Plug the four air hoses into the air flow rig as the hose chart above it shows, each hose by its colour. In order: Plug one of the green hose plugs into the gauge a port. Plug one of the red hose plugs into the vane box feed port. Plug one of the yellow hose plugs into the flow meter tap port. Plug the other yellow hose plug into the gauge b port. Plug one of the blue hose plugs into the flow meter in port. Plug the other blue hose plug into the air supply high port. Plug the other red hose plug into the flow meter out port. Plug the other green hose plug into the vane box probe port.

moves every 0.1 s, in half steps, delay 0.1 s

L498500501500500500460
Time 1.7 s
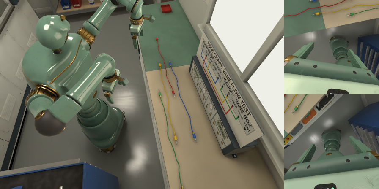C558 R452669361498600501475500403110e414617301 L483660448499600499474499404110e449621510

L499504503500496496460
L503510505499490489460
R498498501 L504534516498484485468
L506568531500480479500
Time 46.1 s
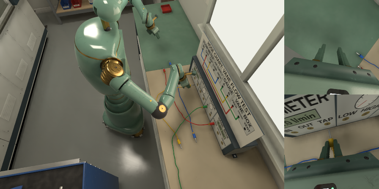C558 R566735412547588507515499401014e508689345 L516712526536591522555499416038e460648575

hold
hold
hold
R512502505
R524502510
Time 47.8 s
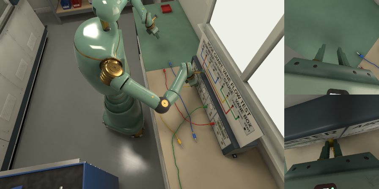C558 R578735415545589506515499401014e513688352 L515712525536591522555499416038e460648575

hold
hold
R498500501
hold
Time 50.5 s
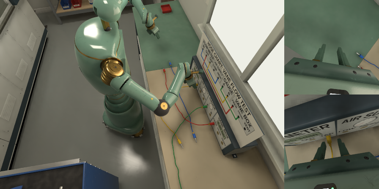C558 R574731411547588506514499401038e511687348 L516712526536591522555499416038e460648575

R458472421500532500500
R455480413498536501500
R455486404498538501500
R456490398500538500500
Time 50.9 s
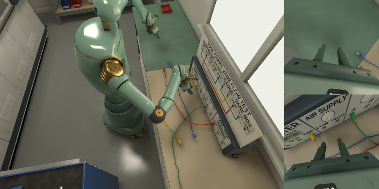C558 R563725391547588493487499401038e503681333 L516712526536591522555499416038e460648575

R458494393500538500500
R457498391498536501500
R455500392498536501500
R455502392498536501500
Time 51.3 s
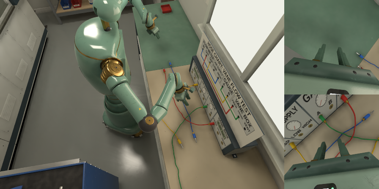C558 R555724372545588482464500407038e494677323 L516712526536591522555499416038e460648575

R455506392498536501500
R455510392500536500500
R459512395500538500500
R464514396500538500500
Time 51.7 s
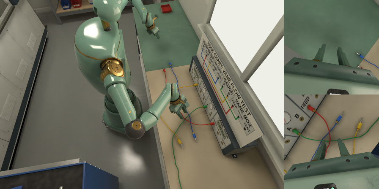C558 R545726349539588471441500419038e480668312 L516712526536591522555499416038e460648575

R467518401498538501500
R467520409498538501500
R470520418500538500500
R477522430500536500500
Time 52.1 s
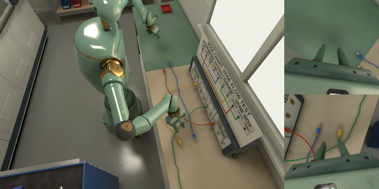C558 R538730329529588461421499439038e470661308 L516712526536591522555499416038e460648575

R485520449500532500500
R489520465500526500500
R494522478500516500500
R498522485498508501500
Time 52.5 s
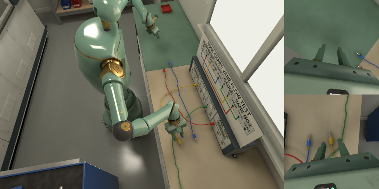C558 R535735319520588456409500459038e468660308 L516712526536591522555499416038e460648575

R501514493
R502504499500500500500
R501500502
hold
hold
